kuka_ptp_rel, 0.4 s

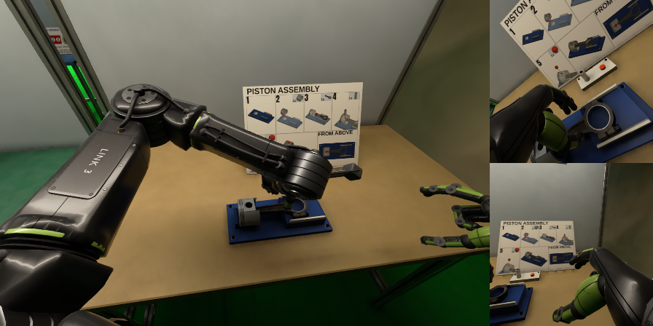R joints -9 55 23 132 75 -46 35, 429 -253 166, 35 66 -66, 91 -6 42, 86, tips 15 -4 125, 24 97 126, 6 97 126, -10 40 66, -21 39 59. L joints 101 17 -101 113 64 -99 123, 445 35 86, 2 -1 -100, -89 -45 -1, 40, tips 15 -20 124, 24 -74 126, 7 -75 125, -10 -41 65, -21 -39 59. Torso joints 383. Base. Head 18 41. Camera 101 25 500, 71 24 -66, 32 -95 0

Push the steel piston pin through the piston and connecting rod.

L: PTP_REL {A1 -0.04, A2 -1.73, A3 -0.08, A4 -20.16, A5 -0.61, A6 8.31, A7 -17.38}
L: GRIP(39.6)
L: SET_ring({ring_x 0.0, ring_y 1.1, ring_z 0.4})
